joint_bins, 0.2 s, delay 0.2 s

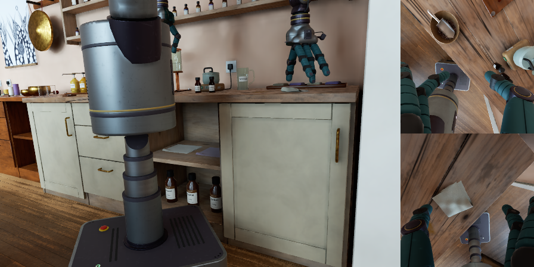R joints -31 65 -34 81 19 42 98, 780 -27 973, 3 2 -100, -14 -99 -3, 202, tips 0 -119 232, 37 165 206, 0 117 235, -37 164 207. L joints -36 43 -117 137 45 49 79, 221 553 1177, -3 4 -100, 99 10 -2, 103, tips 0 67 232, 37 -160 210, 0 -65 234, -37 -164 207. Torso joints 242. Camera -14 -1203 992, 24 95 -20, 97 -25 -5

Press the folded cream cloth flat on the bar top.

127 127 124 132 133 126 140 255 128 128 128 128 128 128 128 128 128 128 128 128 119 137 139 122 130 133 135 131 128 128 128 128 128 128 128 128 128 128 128 128 128
